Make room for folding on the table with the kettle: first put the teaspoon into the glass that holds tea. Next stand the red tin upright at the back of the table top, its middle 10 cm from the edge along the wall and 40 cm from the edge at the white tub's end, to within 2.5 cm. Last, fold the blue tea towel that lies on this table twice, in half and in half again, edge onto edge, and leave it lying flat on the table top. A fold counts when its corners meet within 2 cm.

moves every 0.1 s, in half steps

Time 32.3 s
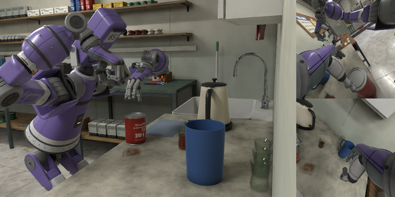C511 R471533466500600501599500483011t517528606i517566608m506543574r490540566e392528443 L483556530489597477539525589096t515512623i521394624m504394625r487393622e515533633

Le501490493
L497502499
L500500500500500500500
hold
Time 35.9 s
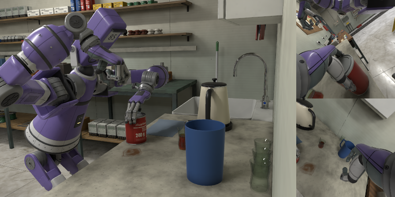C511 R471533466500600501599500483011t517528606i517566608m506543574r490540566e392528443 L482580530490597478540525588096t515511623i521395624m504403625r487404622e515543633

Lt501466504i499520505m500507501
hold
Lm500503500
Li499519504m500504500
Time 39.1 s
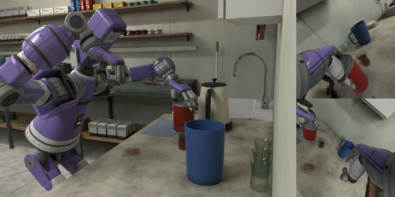C511 R471533466500600500599500483011t517528606i517566608m506543574r490540566e392528443 L538570531514597481441524577091t515508624i521397625m504407626r488403622e514535636

L592500460501464497500e524494432
L593502453501464497500e523494421
L596502449499464498500e519500412
L595502447499466498500e515498409
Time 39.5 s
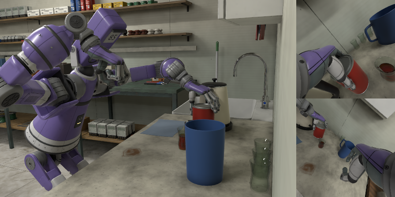C511 R471533466500600500599500483011t517528606i517566608m506543574r490540566e392528443 L558571521518597485423524559091t515508624i521397625m504407626r488403622e518534620

L595502447499466498500e510496403
L592504446499468498500
L587506449501472497500
L586508452501476497500
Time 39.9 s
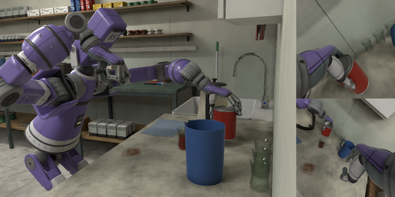C511 R472533466500600500599500483011t517528606i517566608m506543574r490540566e392528443 L577572511521597490412524541091t515508624i521397625m504407626r488403622e519535600

L577514458499482498500
L571520463499488498500
L557518471
L541514479
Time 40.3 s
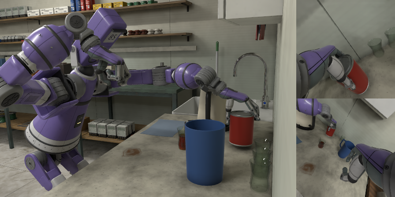C511 R472533466500600500599500483011t517528606i517566608m506543574r490540566e392528443 L590576505522597491409523534091t515508624i521397625m504407626r488403622e515538581

L523508487t500472503
L506502495
hold
hold
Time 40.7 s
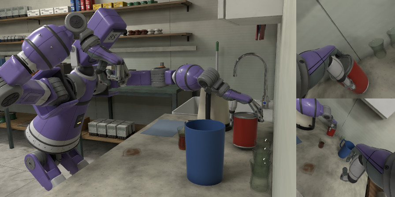C511 R472533466500600500599500483011t517528606i517566608m506543574r490540566e392528443 L593577503523597491409524534091t515508624i521397625m504407626r488403622e513540576

L499498498
L497498495
L496500491
L495502489
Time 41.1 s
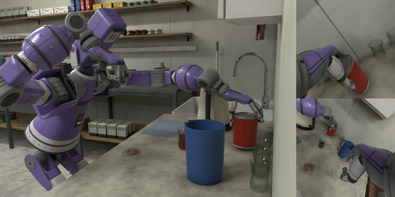C511 R471533466500600501599500483011t517528606i517566608m506543574r490540566e392528443 L592577502523597491409524534091t514508624i521397625m504407626r488403622e513540575

L497504493
L498506496
L499508498
L499510498
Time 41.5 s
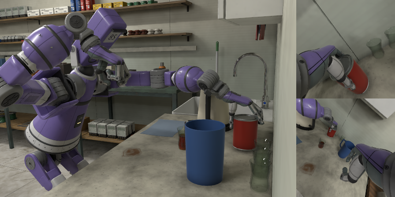C511 R472533466500600500599500483011t517528606i517566608m506543574r490540566e392528443 L592579501523597491409524534091t514508624i521397625m504407626r488403622e513541574

L500510500
L498510501
L498510501
L500498500
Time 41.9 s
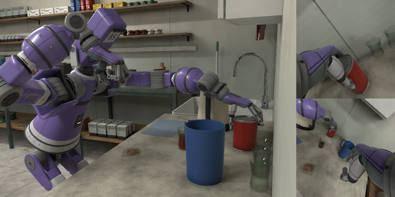C511 R471533466500600500599500483011t517528606i517566608m506543574r490540566e392528443 L592580501523597491409525534091t514508624i521396625m504406626r488403622e513541574

hold
hold
Lt501473503
hold
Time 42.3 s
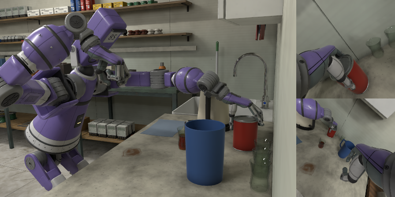C511 R471533466500600501599500483011t517528606i517566608m506543574r490540566e392528443 L592580501523597491409524534091t514508624i521397625m504406626r488403622e513541573

hold
L500500500t501479503i499516504
Lt500492502i500506502m500501500
Lt500501500i500501500m500499500
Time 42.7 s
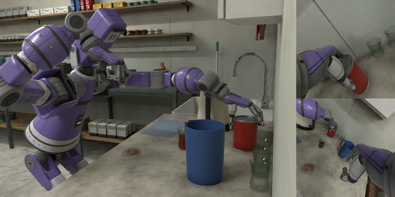C511 R471533466500600501599500483011t517528606i517566608m506543574r490540566e392528443 L592580501523597491409525534094t514510624i521395625m504406626r488403622e513541573

L498500501i499500500m500498500r500498500
Lt500499500i500499500m500498500r500497500
Lt500499501i500499500m500497500r500497500
Lt500502499i500494497m500494500r500494500
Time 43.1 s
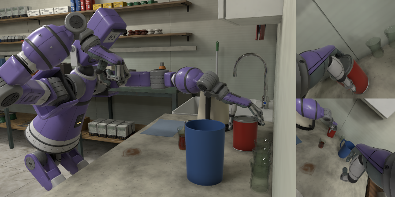C511 R471533466500600501599500483011t517528606i517566608m506543574r490540566e392528443 L592580501523597491409525534096t514513623i521392623m504403626r487399622e513541574

Lt501507496i500490494m500485497r500489497
Lt501507496i500491494r500490497
Lt501506496i500498498
Lt500504497i500503502
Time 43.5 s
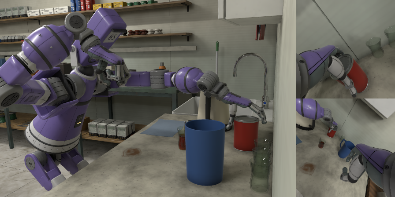C511 R471533466500600501599500483011t517528606i517566608m506543574r490540566e392528443 L592580501523597491409524534096t515521618i521385618m504389623r487388619e513541574

Lt500504497i500505503
Lt500499499
Lt502496502
Lt499495503
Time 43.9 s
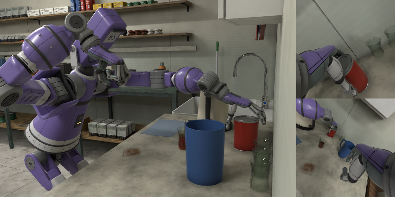C511 R471533466500600501599500483011t517528606i517566608m506543574r490540566e392528443 L592580501523597491409524534096t516520619i521389621m504389623r487388619e513541574

Lt501497502
Lt499499501
hold
hold
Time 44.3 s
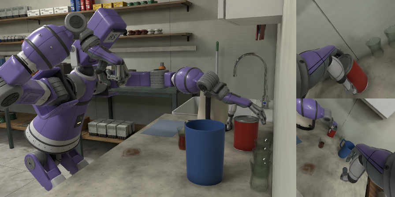C511 R471533466500600501599500483011t517528606i517566608m506543574r490540566e392528443 L592580501523597491409524534096t515518620i521389621m504389623r487388619e513541574

Lt500499500
hold
hold
hold
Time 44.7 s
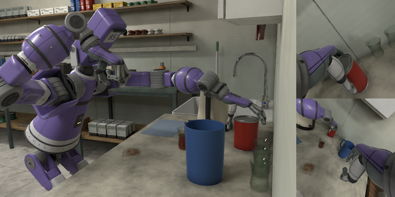C511 R471533466500600501599500483011t517528606i517566608m506543574r490540566e392528443 L592580501523597491409524534096t515517620i521389621m504389623r487388619e513541574

hold
L500498500
L496482502
L493462503
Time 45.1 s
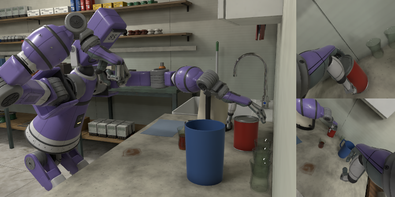C511 R471533466500600501599500483011t517528606i517566608m506543574r490540566e392528443 L592579501523597491409524534096t515517620i521389621m504389623r487388619e513541574

L485440507
L477426508
L460426514502504504500
L441434516503508505500
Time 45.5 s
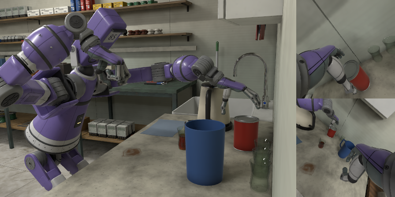C511 R471533466500600501599500483011t517528606i517566608m506543574r490540566e392528443 L587565503522597491410524535096t515517620i521389621m504389623r487388619e515534580

L422454523503512507500e514466568
L411472526504512509500e512472569
L409482527505512511500e508478560
L412484523505514511500
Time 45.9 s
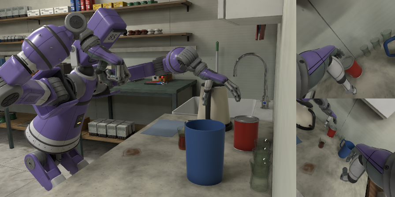C511 R471533466500600501599500483011t517528606i517566608m506543574r490540566e392528443 L569557508517598492412519543096t515517620i521389621m504389623r487388619e517528594

L430488519504512509500
L449492515503508507500
L473498508
hold
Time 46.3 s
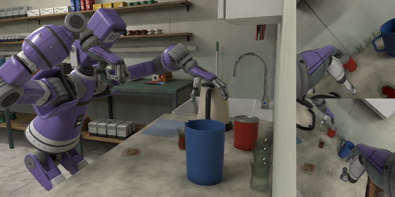C511 R471533466500600501599500483011t517528606i517566608m506543574r490540566e392528443 L558555512513599493414514549096t515517620i521389621m504389623r487388619e518527600

hold
hold
hold
Lt500499501i498502501m500514501r500507501
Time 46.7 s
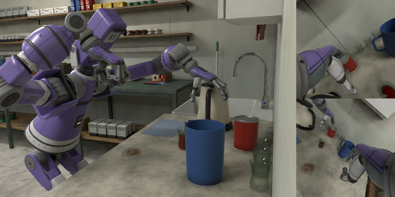C511 R471533466500600500599500483011t517528606i517566608m506543574r490540566e392528443 L558555511512599493414514549096t515517620i521389621m504390623r487389619e518527600

Lt500498502i496503502m500544491r500537500
Lt500496502i495505502m502559468r502565476
Lt500496502i496504502m503547454r502557455
Lm503521464r505529453
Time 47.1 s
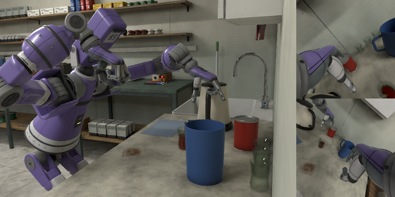C511 R471533466500600500599500483011t517528606i517566608m506543574r490540566e392528443 L558555511512599493414514549075t515513623i516394623m506454585r490457585e518527600

hold
Lm500501494
Lr500500495
L494500507500502500500t500495502i500511502
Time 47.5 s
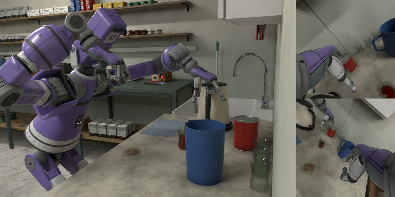C511 R471533466500600501599500483011t517528606i517566608m506543574r490540566e392528443 L558555511512599493414514549072t515512623i515395624m506456574r490460567e518527600

L481504522500506500500t500490502i500516502
L466508540501510502500t500489501i500516501
L452512558503512503500t499488500i499510500
L442516571503516503500t499490500e497508583
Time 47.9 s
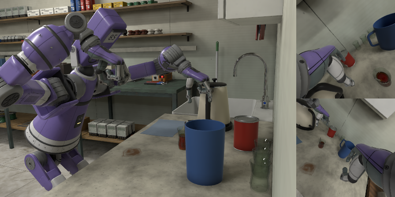C511 R471533466500600501599500483011t517528606i517566608m506543574r490540566e392528443 L550557521511599494418513555048t515498625i515413625m506456574r490460566e518528609

L437518578504518505500t500499500i500503500e491506590
L434518581504518505500t500489500i501514499m500500498r500500498
L436518580504518505500t500497500i501500500m500500501r501500500
L434522581504520505500i500496500m500500501r500500501
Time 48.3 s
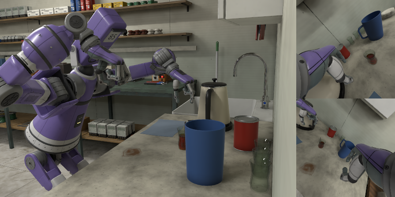C511 R471533466500600501599500483011t517528606i517566608m506543574r490540566e392528443 L536561537509599494425510566038t515491625i515419625m506456574r490460565e516531628

L437522582504520505500t500501499r500500501
L440528585505520506500
L445532585505522506500e452516591
L453538584505524506500
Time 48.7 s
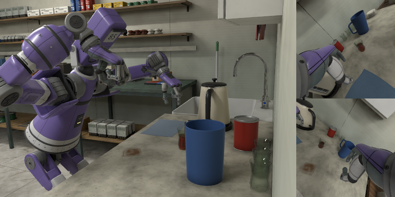C511 R471533466500600501599500483011t517528606i517566608m506543574r490540566e392528443 L524567555505600496436506577041t515491624i515415625m506456574r490460566e508535647

L462546584505524506500
L473554581505524506500
L486562575504524505500
L494568562503522505500
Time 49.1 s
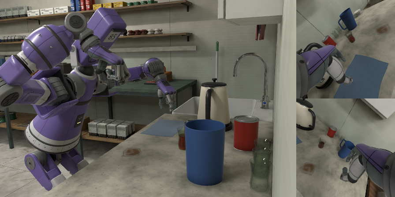C511 R471533466500600501599500483011t517528606i517566608m506543574r490540566e392528443 L519579572502600499450502587041t515491624i515415625m506456574r490460566e494541664

L497576546502516504500
L498570525501508502500
L498556510503504501500
L499538503
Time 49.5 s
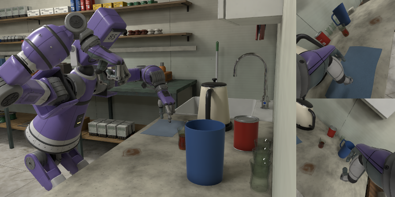C511 R471533466500600501599500483011t517528606i517566608m506543574r490540566e392528443 L518592576500600500456500590041t515491624i515415625m506456574r490460566e488544670

L500518500500500500500
hold
L500500500
hold
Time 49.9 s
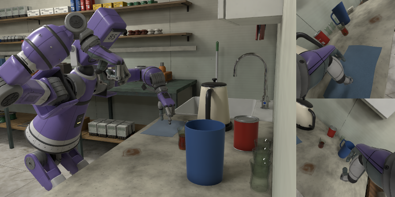C511 R471533466500600500599500483011t517528606i517566608m506543574r490540566e392528443 L518594576500600500456500590041t515491624i515415625m506456574r490460566e488544670

hold
R500502500
Re496496500 L500502500e500492500
Le500486500
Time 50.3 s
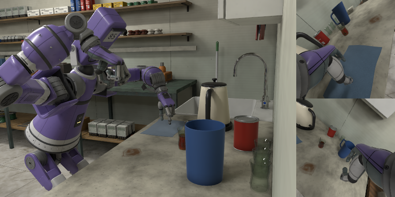C511 R471533466500600500599500483011t517528606i517566608m506543574r490540566e392528443 L518594576500600500456500590041t515491624i515415625m506456574r490460566e488544670

Re489488501 Le500482500
Re489486501 Le501480497
Re487482501 L500502500e501478497
R500502500e484480503 Le501474497
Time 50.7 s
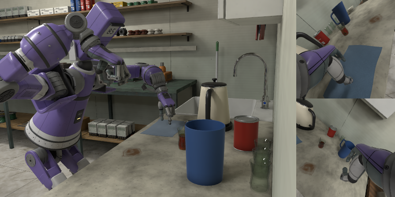C511 R471533466500600500599500483011t517528606i517566608m506543574r490540566e389524443 L519594576500600500456500590041t515491624i515415625m506456574r490460566e488540670

Re481478502 L500502500e501472497
R500502500e481474502 Le503470497
Re481472502 Le502468495
Re480470505 Le504466494
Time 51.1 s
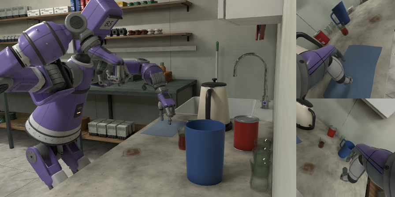C511 R471533466500600500599500483011t517528606i517566608m506543574r490540566e386519444 L519594576500600500456500590041t515491624i515415625m506456574r490460566e488534669

Re482470504 L500502500e504468494
R500502500e484472503 Le504472494
Re486472504 Le501472493
Re485466505 Le503466492
